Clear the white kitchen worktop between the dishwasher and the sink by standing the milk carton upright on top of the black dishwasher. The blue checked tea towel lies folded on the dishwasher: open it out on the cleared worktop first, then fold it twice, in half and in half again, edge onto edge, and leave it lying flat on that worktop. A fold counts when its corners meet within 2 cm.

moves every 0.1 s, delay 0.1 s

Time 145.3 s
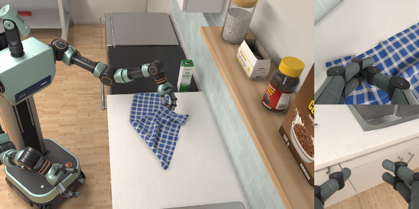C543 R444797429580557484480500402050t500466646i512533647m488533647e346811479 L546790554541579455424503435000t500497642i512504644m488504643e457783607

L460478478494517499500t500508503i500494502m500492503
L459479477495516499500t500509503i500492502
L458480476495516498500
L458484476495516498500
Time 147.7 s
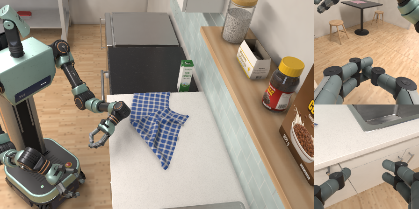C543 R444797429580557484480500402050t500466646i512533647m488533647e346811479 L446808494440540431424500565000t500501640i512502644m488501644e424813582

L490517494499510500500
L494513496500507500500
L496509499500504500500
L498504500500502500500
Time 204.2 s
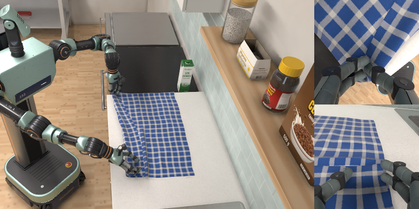C543 R505814474586552499508486401045t500468646i512531647m488531647e382793506 L466815606510599492441500419000t500504645i512496647m488493645e437778683

R499509500500501500500
R498507500
R498504500
R496501500500500502500
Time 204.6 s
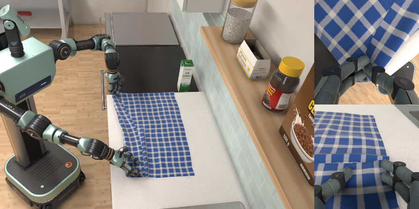C543 R506818474585552498506486401045t500468646i512531647m488531647e382792507 L466815605510599492441500419000t500504645i512496647m488493645e437777684

R494499499500501504500
R491499498500501506500
R488499498500501509500m500499500
R486498498501502512500
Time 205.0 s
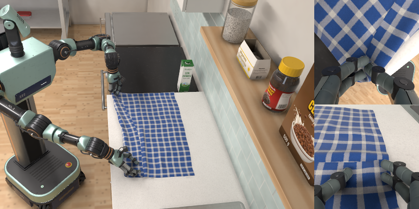C543 R503818474581558497506486401045t500468646i512531647m488531646e382792507 L466815606510599492441500419000t500504645i512496647m488493645e437778683

R486498498501503513500
R486499498501504513500
R487498498501505513500
R490499498501504510500
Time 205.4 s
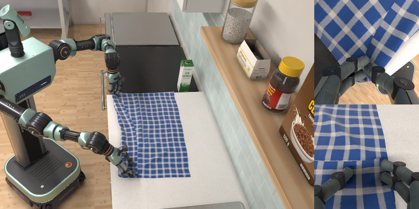C543 R497818473569573494503489401045t500468646i512531647m488530646e384788506 L466815606510599492441500419000t500504645i512496647m488493645e437778683

R493499499500502506500t500504500i500496500m500496500
R496499500500501503500t500505500i500495500m500495500
R498500500499500501500t500505500i500495500
Rt500505500i500495500m500495500
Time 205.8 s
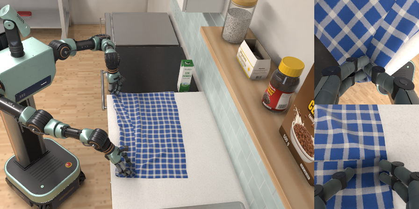C543 R495818472562578492501489401039t500472646i512527647m488528646e385783506 L466815606510599492441500419000t500504645i512496647m488493645e437778683

R498500501498500500500t500505500i500495500m500495500
Rt500505500i500495500m500495500
R498500501498500500500t500505500i500495500m500495500
R498500500497500500500t500505500i500495500m500495500
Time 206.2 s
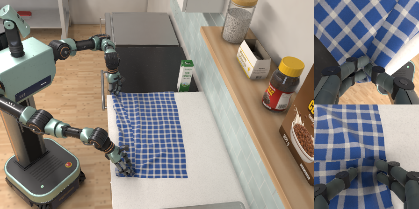C543 R495818472562578490501486401029t500477646i512522647m488524647e386783507 L466815606510599492441500419000t500504645i512496647m488493645e437778683

R498500500497500499500t500505500i500495500m500495500
R498500500497500499500t500505500i500495500m500495500
R499500500496500500500t500505500i500495500m500495500
R499501500495500500500t500505500i500495500m500495500
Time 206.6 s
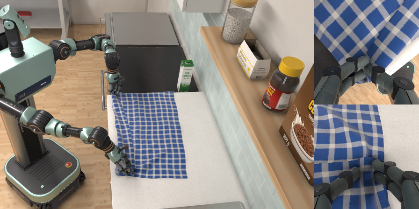C543 R495818472562577486501482402018t500482646i512516647m488519647e385786508 L466815606510599492441500419000t500504645i512496647m488493645e437778683

R498501500495500500500t500505500i500495500m500495500
Rt500505500i500494500m500495500
R499501499t500505500i500494500m500494500
R499501499499500500500t500506500i500494500m500494500
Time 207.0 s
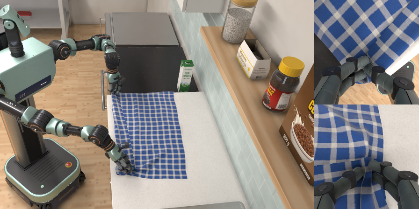C543 R495818473562576482501477403009t500487646i512511647m488514647e385787510 L466815606510599492441500419000t500504645i512496647m488493645e437778683

R498501499t500506499i500494499m500493499
Rt500501499i500493499m500492499
Ri500492499m500496499
R499500499
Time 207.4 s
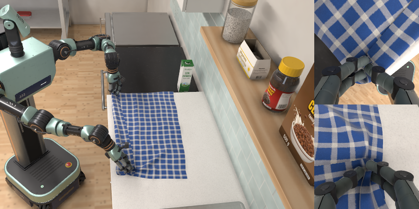C543 R495818473562576482501476403005t500487647i512506647m488512648e385787511 L466815606510599492441500419000t500504645i512496647m488493645e437778683

R499499499t500516493i500491495m500488494
Rt500527486i500484490m500479490
R498498500t500534479i500478485m500473485
Rt500527483i500483489m500476487
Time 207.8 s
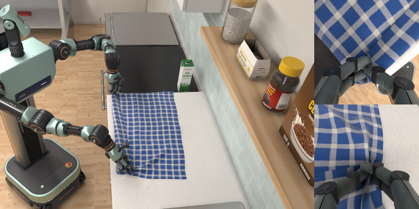C543 R495818473562576482501476403000t500495643i512498644m488508646e385787510 L466815606510599492441500419000t500504645i512496647m488493645e437778683

R498498499t500525484
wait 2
R498495499
R496491499
R494486499
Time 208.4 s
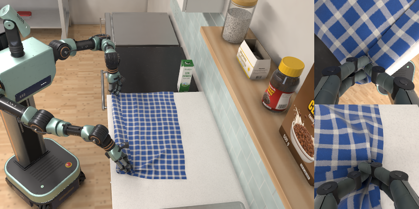C543 R495817473562576482501476403000t500496643i512495642m488508646e385787511 L466815605510599492441500419000t500504645i512496647m488493645e437778683

R493483499
R493481499
R493481499
R494485499
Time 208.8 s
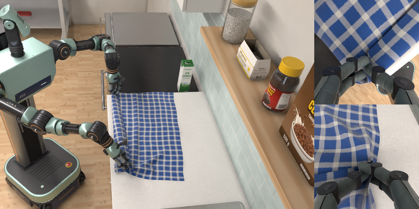C543 R493810472562576482501476403000t500496643i512495642m488508646e385788511 L466815605510599492441500419000t500504645i512496647m488493645e437778683

R496490499
R497495499
hold
hold
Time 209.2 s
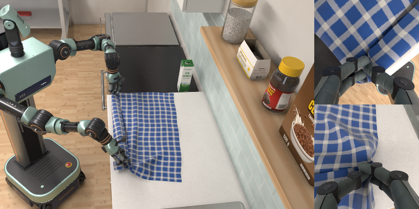C543 R492806472562576482501476403000t500496643i512495642m488508646e385787511 L466815605510599492441500419000t500504645i512496647m488493645e437778683

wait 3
R498502499499500499500 L498499500
R498506499499500498500 L497500500499500499500
R497512498499499497500 L496501499499500498500
R496515498499499496500 L494501498499500498500e499471508
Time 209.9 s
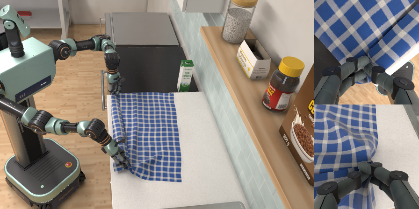C543 R492808472563576481501475403000t500496643i512495642m488508646e385789511 L466815605511599491441499419000t500504645i512496647m488493645e437775685

R498518497499499496500 L495502497498500497500e498458508
R501515497499497495500 L495502496498500497500e499457505
R504511497499496494500 L496501495498500498500e500479500
R507504497499495493500 L497500496498500498500
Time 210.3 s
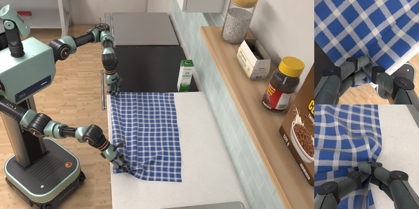C543 R492815471568571482502474404000t500496643i512495642m488508646e382796512 L464816604515598489441500419000t500504645i512496647m488493645e436760687

R509503497499495492500e500501496 L497501497e500515500
R510500497498495492500 L497501497499500498500e500525498
R510500498498495492500 L498500496499500498500e501534497
R510499497499495492500 L498500496499500498500e500538494
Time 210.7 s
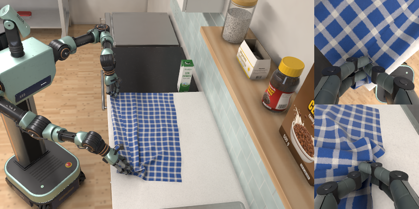C543 R496817470576563486506471405000t500496643i512495642m488508646e381797510 L464817602517598487441500419000t500505645i512496647m488493645e436765687

R510499498499496493500 L498500497e500533494
R510500498499497493500 L498500497500500499500e501525494
R510499498500497492500 L498500497499500498500
R508499498500497493500 L498500498
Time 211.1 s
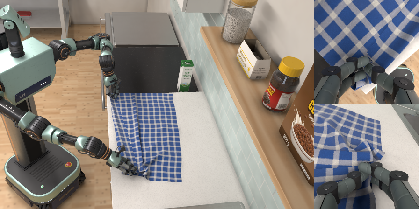C543 R502817469584554490509468406000t500496643i512495642m488508646e381796507 L463817600519597485441499419000t500505645i512496647m488493645e436778684

R505499498499498495500 L498500499
R503499498499499497500 L498499499
R501498499500500498500
hold
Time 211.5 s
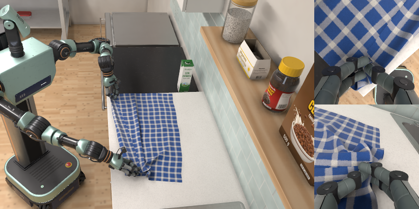C543 R505817468588547492510467406000t500496643i512495642m488508646e381793505 L463818598520597484441499419000t500505645i512496647m488493645e436785682

hold
R498499501i500487492m500477488 L497499502500503500500
R498500501501500500500t500517490i500493496m500483492 L495498503501506500500
R498499502t500503498i500506501m500495497 L492498504503510502500
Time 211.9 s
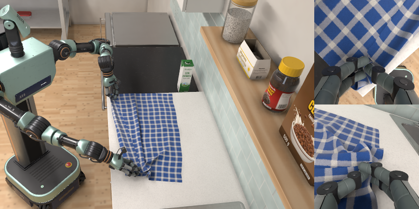C543 R506817468588547492509467406000t500496643i512496642m488508646e381793506 L463818598520597484440499420000t500505645i512496647m488493645e436782683

R498499502502500500500t500493502i500515504m500503500 L489497503503515503500
R499500502t500488503i500517504m500507501 L488497504503518503500
R498500501502500500500i500513503m500506500 L486497505504519503500
R498500503t500490501i500511501m500508500 L486497504504518503500e501498500
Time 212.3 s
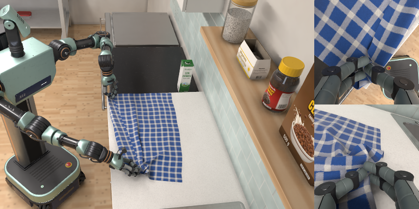C543 R506817469588547493509469405001t500490644i512507645m488510646e381793506 L460817600514598485425500434000t500504645i512496647m488493645e436772686

R498500503502500501500t500493501i500505500m500504500 L489497504503516503500e500513496
R499501503503500501500t500491500i500507500m500505500 L492498503502512503500e501514495
R499500501504500500500t500491500m500504500 L494498502502508501500t500471480i500525485e501513498
R498500500504500500500t500490500i500506500m500505500 L496499502501504500500t500479486i500518489m500515493
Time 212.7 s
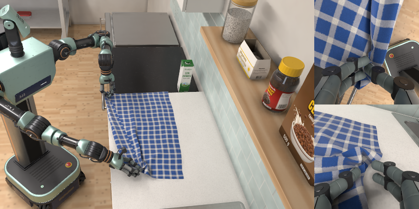C543 R506817470588548495509473404019t500481645i512516646m488517646e381793505 L455816601506599487412500453000t500504645i512496647m488493645e437773685

R498500500504500501500t500491500i500505500m500505500 Lt500494496i500505496m500505499
R498500500504500501500t500491500i500505500m500505500 L498499501t500508500i500492499m500495501
R498500500503500500500t500490500i500506500m500506500 L498499501t500507501i500494500m500497502
R498500500503500500500t500492501 L498499501t500513501i500488500m500490502
